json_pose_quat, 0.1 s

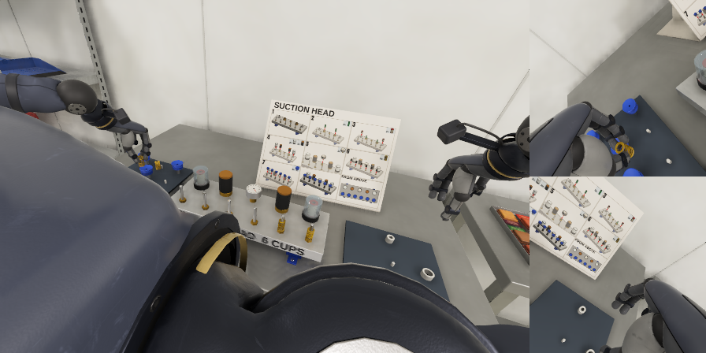R 490 -443 207, 0 0 -100, 100 -2 0, 52, tips 15 13 124, 24 80 126, 6 80 126, -10 40 66, -21 39 60. L 505 322 116, 0 0 -100, -100 9 0, 8, tips 16 -36 124, 24 -59 126, 6 -58 126, -10 -43 56, -22 -42 51. Base. Camera 20 -189 489, 81 21 -55, 30 -95 8
{"right": {"position": [0.490, -0.443, 0.207], "rotation": [0.000, 0.715, 0.699, 0.001], "gripper": 0.052, "thumb": [0.015, 0.013, 0.124], "index": [0.024, 0.080, 0.126], "middle": [0.006, 0.080, 0.126], "ring": [-0.010, 0.040, 0.066], "little": [-0.021, 0.039, 0.060]}, "left": {"position": [0.505, 0.322, 0.116], "rotation": [0.003, -0.674, 0.739, 0.000], "gripper": 0.008, "thumb": [0.016, -0.036, 0.124], "index": [0.024, -0.059, 0.126], "middle": [0.006, -0.058, 0.126], "ring": [-0.010, -0.043, 0.056], "little": [-0.022, -0.042, 0.051]}, "base": [0.000, 0.000, 0.000]}

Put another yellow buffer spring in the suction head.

{"right": {"position": [0.490, -0.442, 0.207], "index": [0.024, 0.079, 0.126], "middle": [0.006, 0.079, 0.126], "little": [-0.022, 0.039, 0.059]}, "left": {"position": [0.496, 0.269, 0.125], "rotation": [0.000, -0.696, 0.718, 0.003], "gripper": 0.000, "thumb": [0.016, -0.046, 0.121], "index": [0.023, -0.053, 0.124], "middle": [0.006, -0.053, 0.123], "ring": [-0.010, -0.044, 0.055]}, "base": [0.000, 0.000, 0.001]}
